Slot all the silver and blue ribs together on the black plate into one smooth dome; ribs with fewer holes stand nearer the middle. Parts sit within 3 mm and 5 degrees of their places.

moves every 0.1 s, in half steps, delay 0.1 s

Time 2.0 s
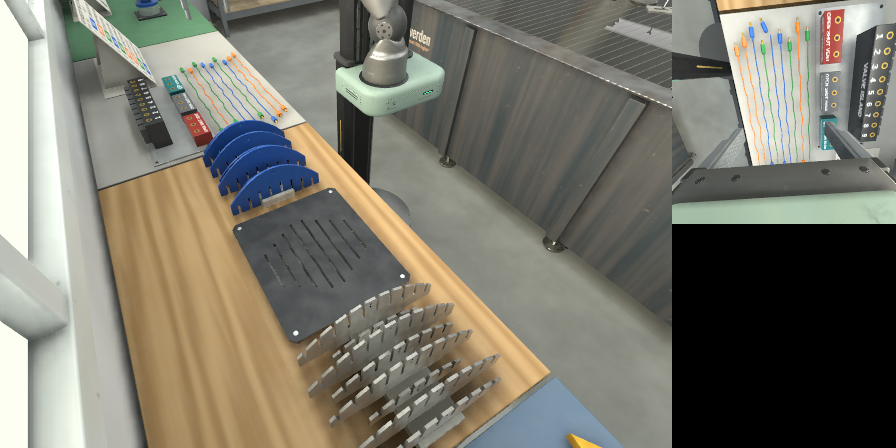C547 R398596558500600500413500450110e487521559

hold
B503500500
B511500500
B522500500
B533500500
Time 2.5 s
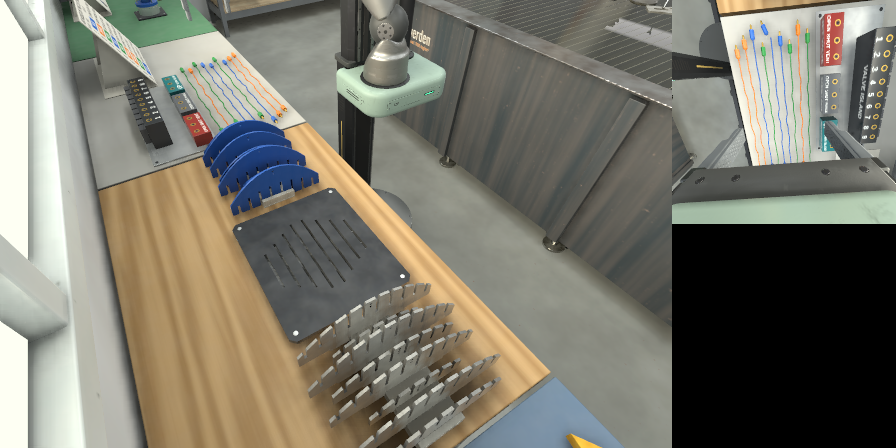C547 R399596556500600500413500450110e488521558

B542500499
B549500499
B556500499
B561500499
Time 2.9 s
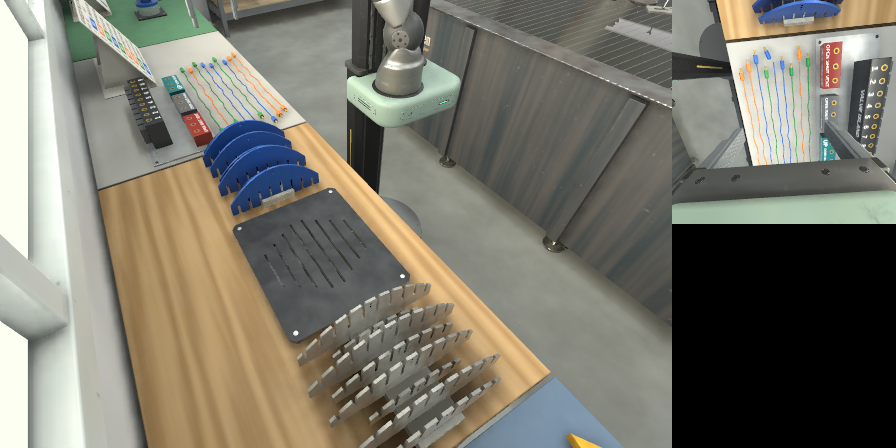C547 R409596539500600500413500450110e496521542

B564500500
B565501500
B563501499
B561500499
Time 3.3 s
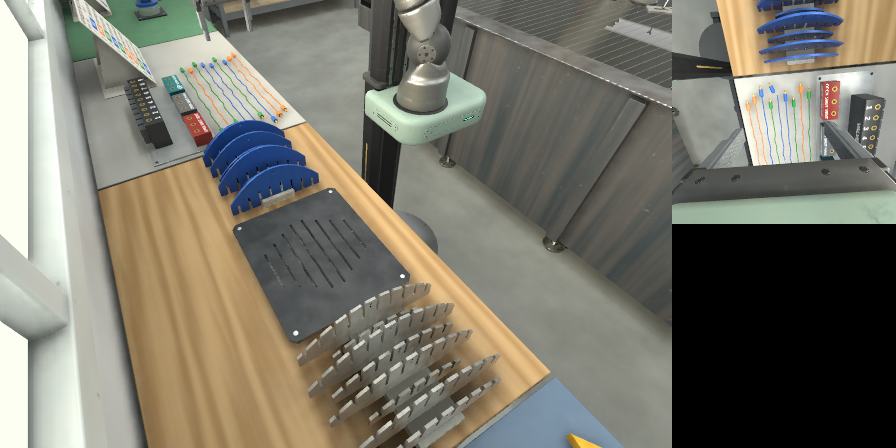C547 R424596514500600500413500450110e511521518

B557500499
B551500499
B544500500
B535500500
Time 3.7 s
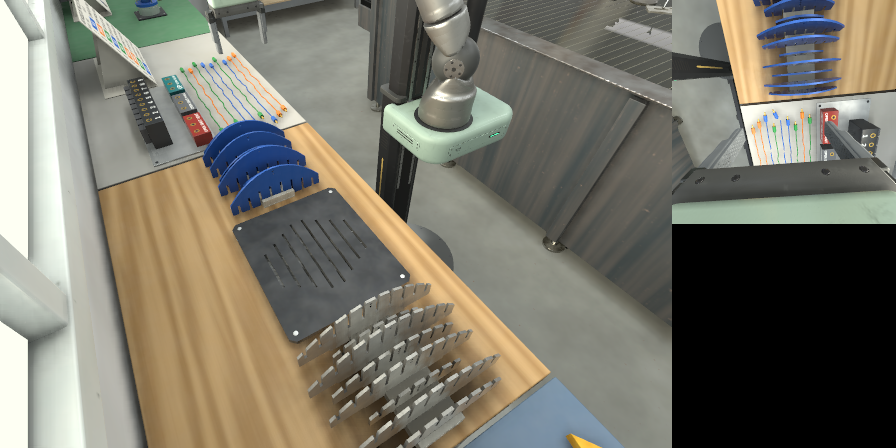C547 R436596493500600500413500450110e524521496

B525501500
B513501500
hold
hold
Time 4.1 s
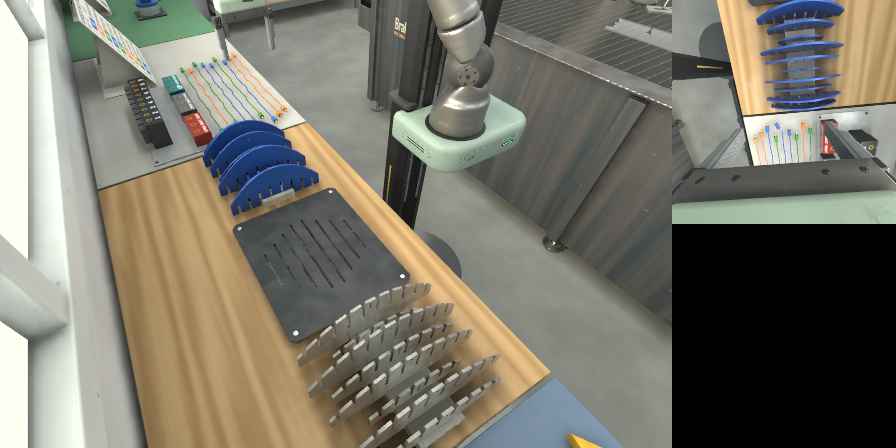C547 R441596485500600500413500450110e530521485

hold
hold
hold
hold
hold
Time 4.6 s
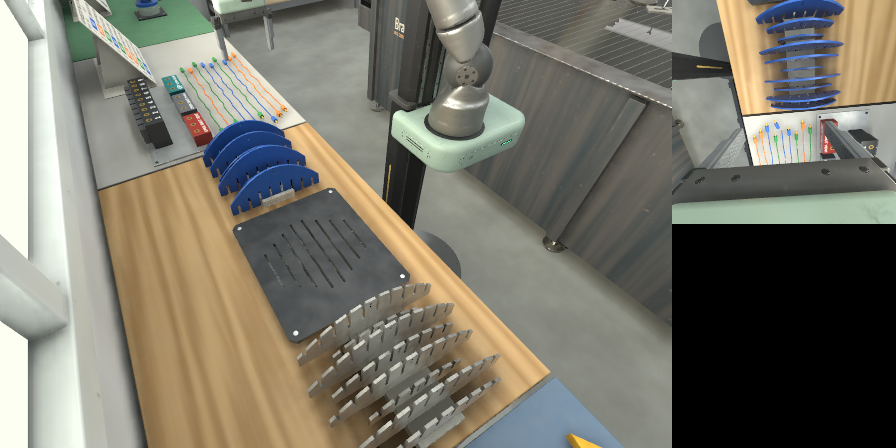C547 R440596485500600500413500450110e529521486

hold
R500500497
R502502493500502500500
R501504489502502499500
R503504485502504499500
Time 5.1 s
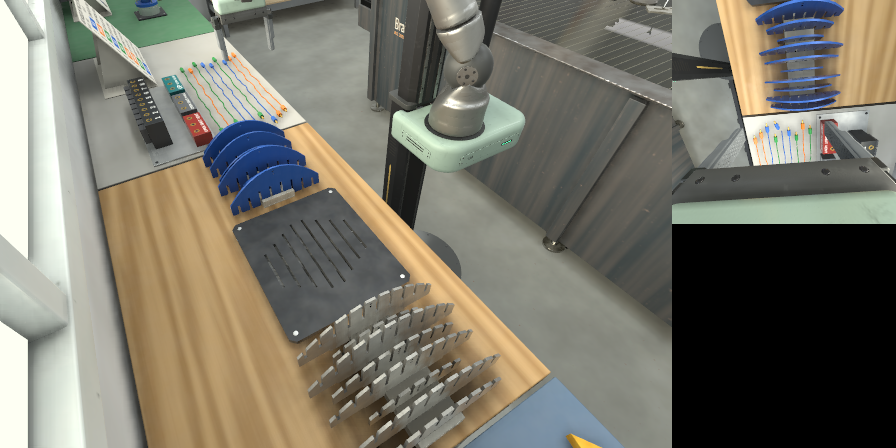C547 R441596484500600500413500451110e530521485

R502506480502504499500e499500483
R505506478503504497500e498500478
R506506472503506497500e498498478
R507506471503508497500e498498478
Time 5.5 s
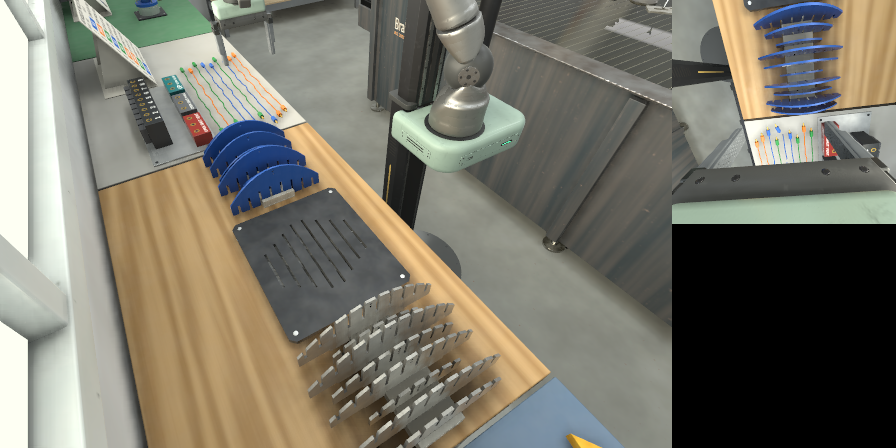C547 R441598480501600502411502454110e529521482

R509508467503508497500e498498476
R509510464503508497500e500498472
R509508461503510497500e501498470
R511508457504512499500e503500469
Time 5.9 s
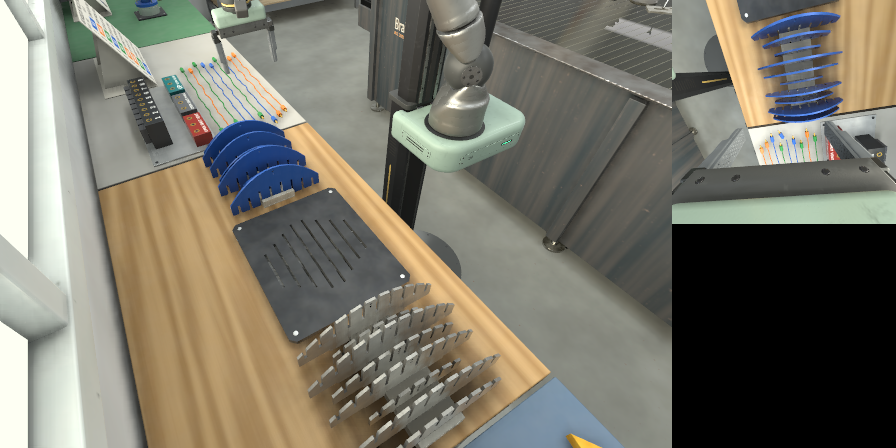C547 R443599473504600504409505459110e529520477

R514508455506512498500e505498468
R517508455506512498500e505498465
R517506452504512499500e508498462
R519506451506514501500e511498460
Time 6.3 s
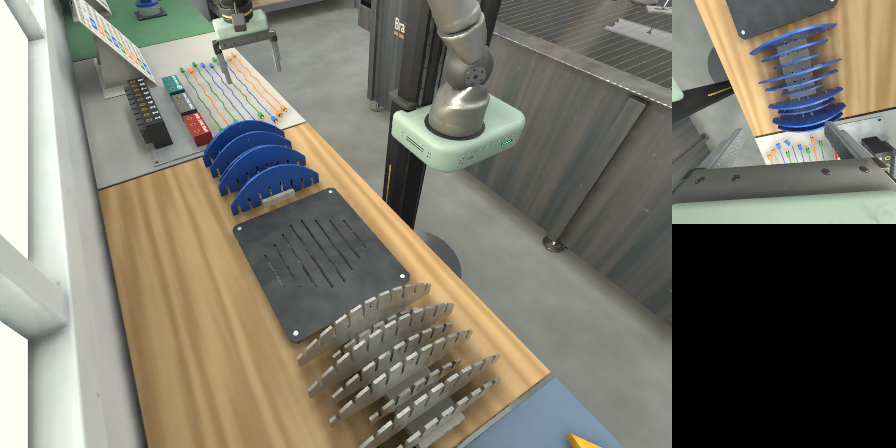C547 R446601463505600508405508468110e530520469

R523506450507516499500e514496460
R525504448506516501500e515496462
R525502448507516502500e519496461
R528500449507516502500e522498461
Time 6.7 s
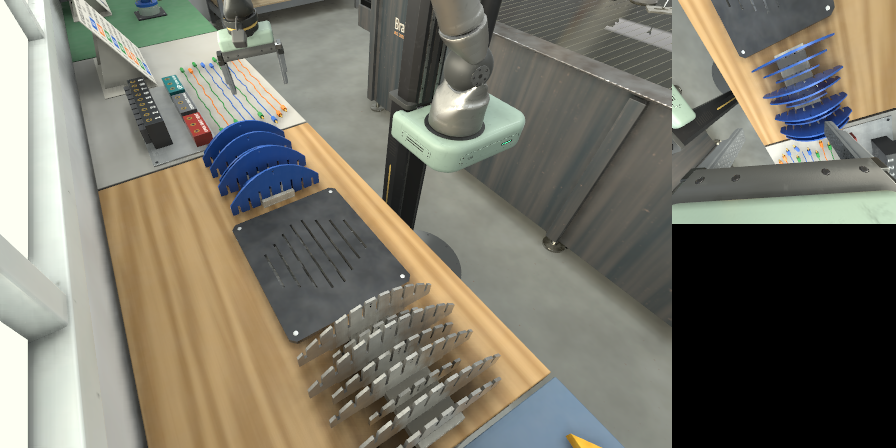C547 R451602452506599511402509480110e533519461

R529500447505518503500e525496461
R532500448505518503500e528496461
R535498448505518503500e529496463
R536496450504520505500e533496468
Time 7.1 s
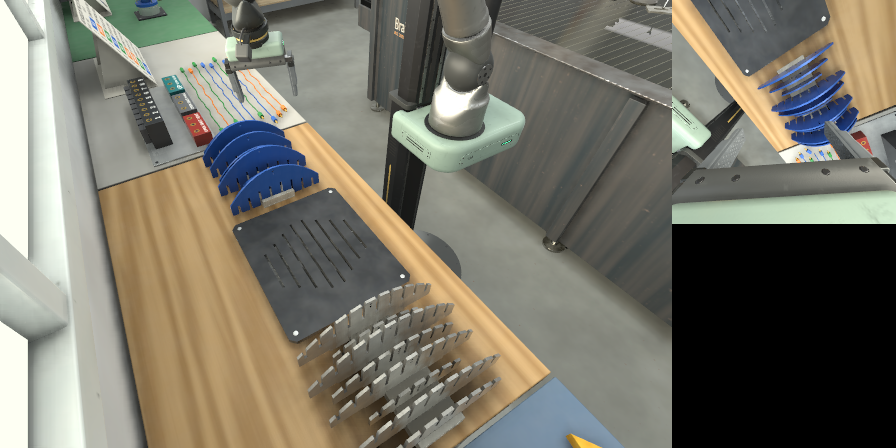C547 R458602440505599515400506494110e539518452

R537494451505520506500e536496468
R539494453505520506500e537496469
R542494453502520506500e538494474
R543492454501520507500e541494477
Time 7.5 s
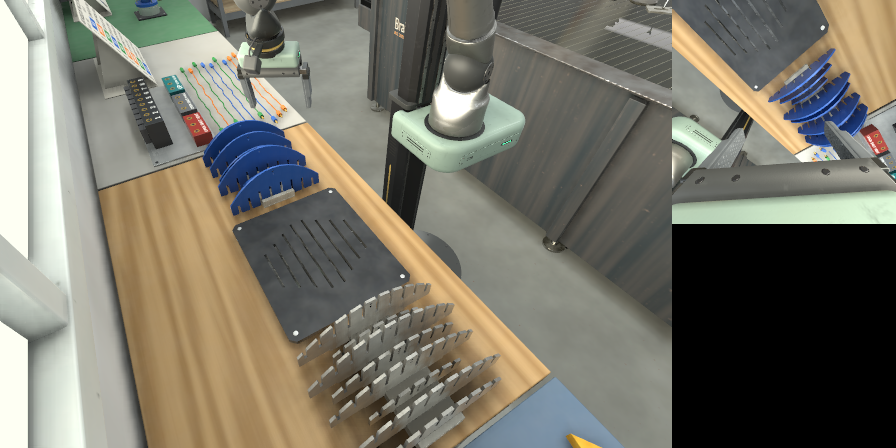C547 R467601429504598518400502510110e547517445

R543492457501520507500e542496481
R543490457501520507500e541496484
R545490460501520507500e543496486
R546490462498522507500e542494488
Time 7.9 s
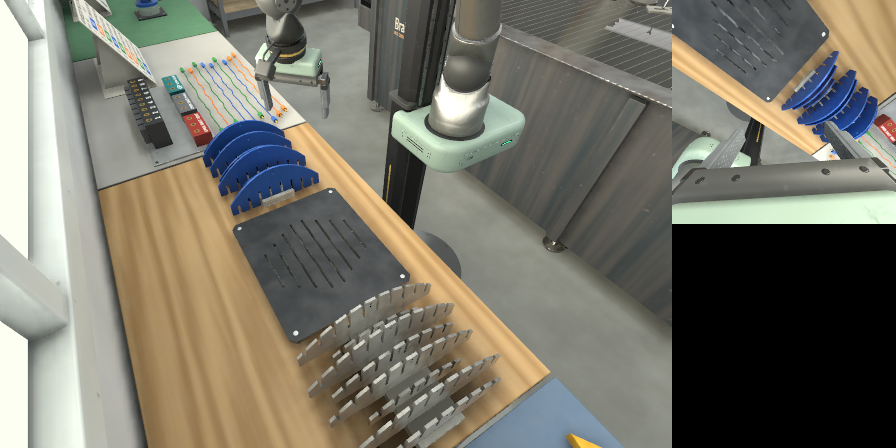C547 R476599419500598518403496525110e557516441

R546490465498522507500e543494493
R546488467497520505500e542496497
R546490467497520505500e540496498
R544490472497520505500e538496502
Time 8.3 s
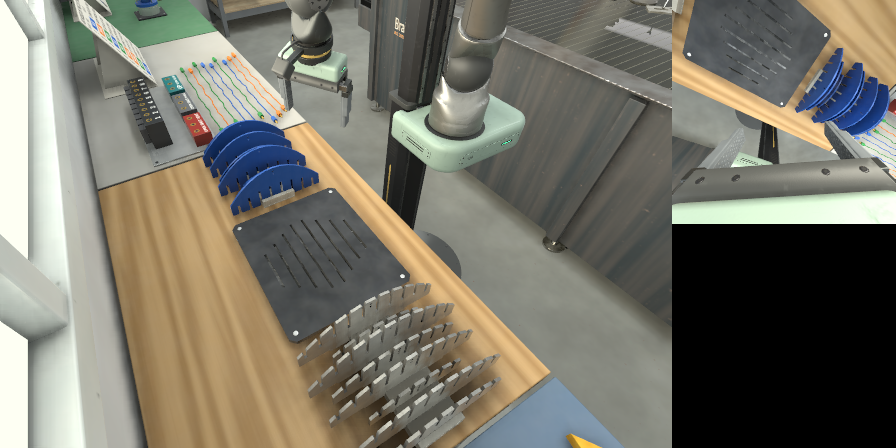C547 R487597411498599516409491541110e567515439

R544490472495520504500e538496505
R545490476495520504500e536496506
R543492477495520504500e535494508
R542492478494518502500e532496510
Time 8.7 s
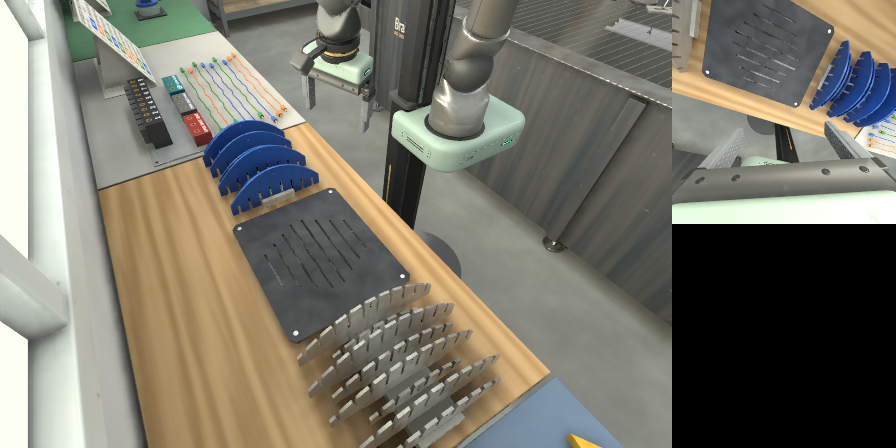C547 R497595405496599514417489555110e575514441

R539492481494518502500e529496513
R539492484493518501500e527496514
R540494485494516499500e526496515
R537494485496516501500e523498515
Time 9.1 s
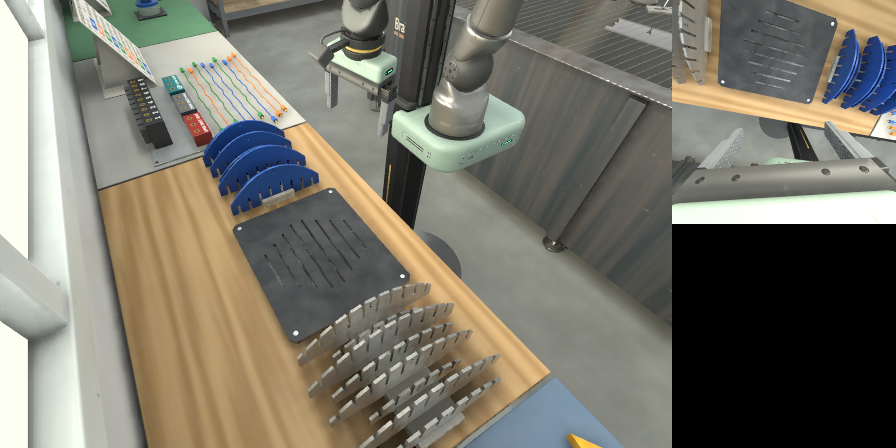C547 R506593401496599509426491567110e582513444

R534494488494516499500e520498515
R531496490494514499500e517496514
R529496491496512498500
R529496491496512498500
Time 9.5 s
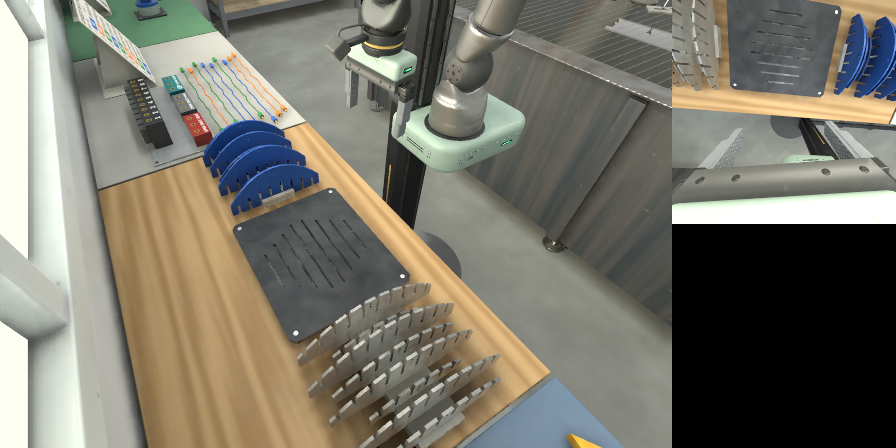C547 R514592398497600506435494576110e587512447

R525498492496512498500
R523498494496510498500
R521498493496510498500e509498514
R517498496496508498500e506498513
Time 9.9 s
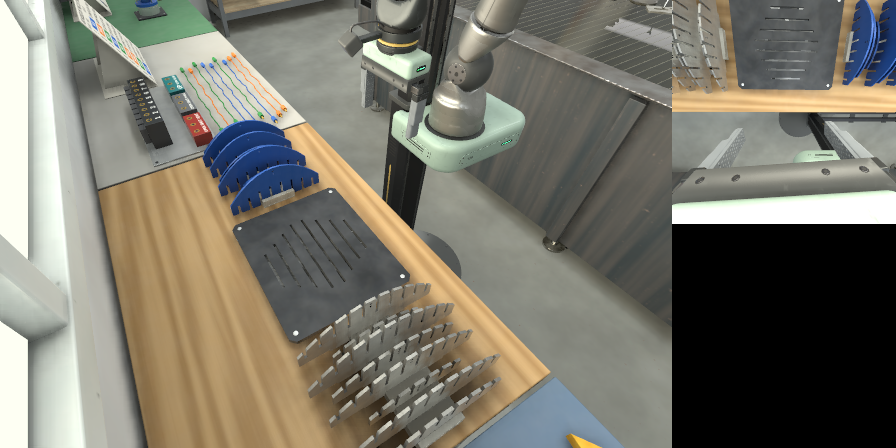C547 R520591397498600503442497581110e590511450

R516498497499506498500e503498510
R515500496499506498500e504498507
R512500498499506498500e504498507
R507500499499504498500
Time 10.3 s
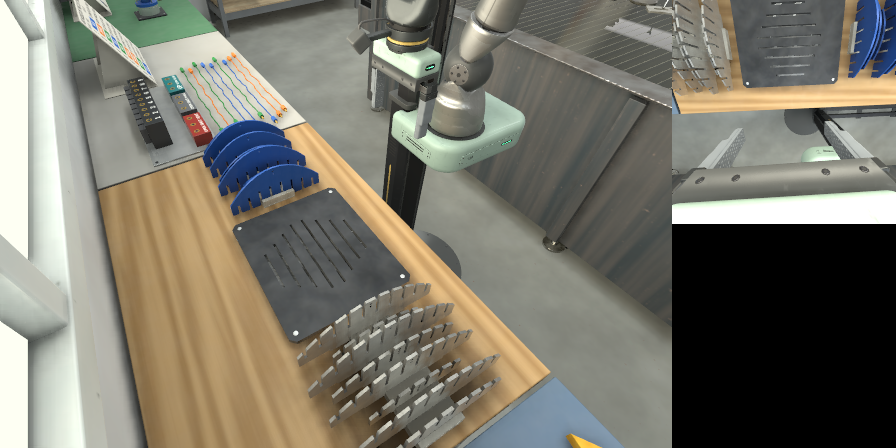C547 R523591396499600501447499585110e591511452

R506500498
R504500499500502500500
hold
hold
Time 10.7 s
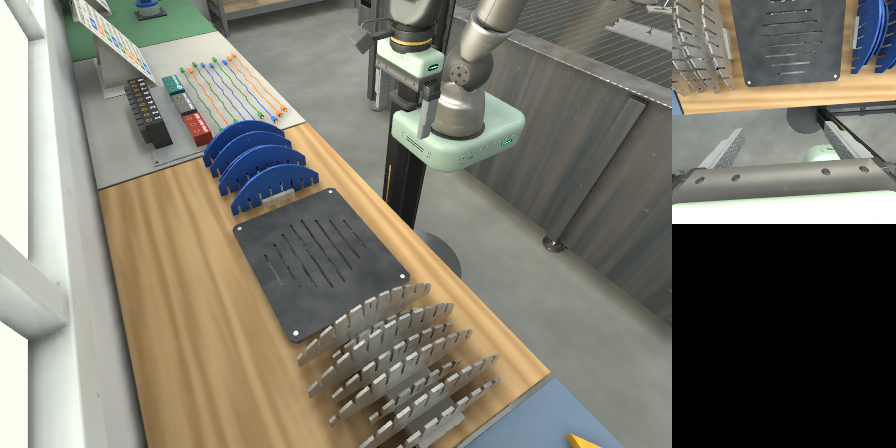C547 R525591396500600500449500586110e592511453

hold
R503506485500500500460
R508514465500500500460
R513528437500500500460
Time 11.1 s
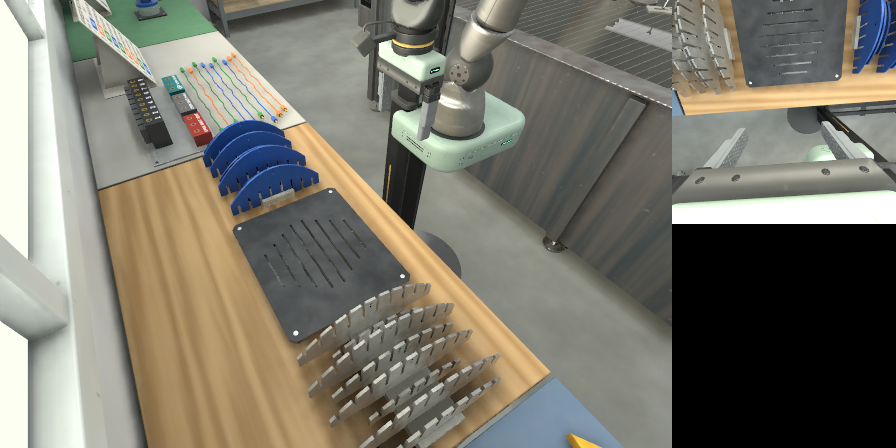C547 R525591393500600500449500586086e591511452

R521540413500500500460
R524546397500500500460
R526550393498500501484e522550401
R528550392e519556404
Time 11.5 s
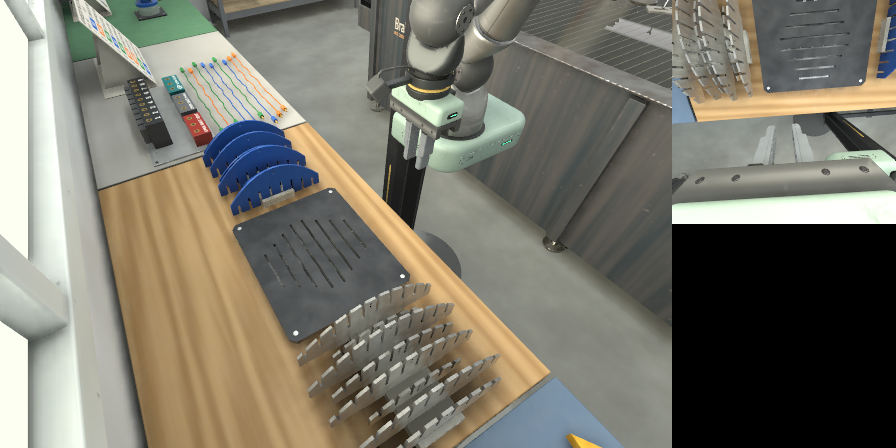C547 R530600374500600501449499586016e593517436

R529550391e512558410
R526550390499500498500e505560418
R526550390e500564422
R526550390
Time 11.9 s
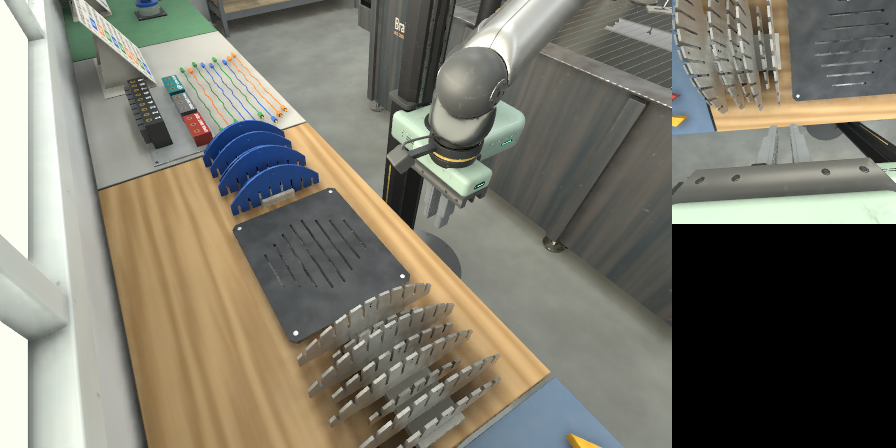C547 R536612350500600501449499586016e596530416

R526550390
R526548390
R529548391
R527548395
